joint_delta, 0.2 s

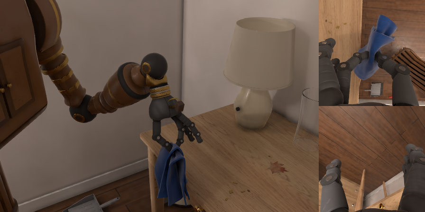R joints 23 0 80 0 -103 -90, 579 -237 18, 0 0 -100, 0 100 0, 126, tips 0 -75 145, 23 74 147, 0 74 147, -23 74 147. L joints 7 17 126 36 -108 64, 485 217 176, 31 -31 -90, -71 -70 -1, 4, tips 0 11 144, 23 -77 145, 0 -10 147, -23 -78 145. Torso joints 768. Camera 651 -502 722, -24 84 -49, 96 27 -1

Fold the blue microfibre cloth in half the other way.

L498492505495495499496t500485493i500500500m500523488r500500500
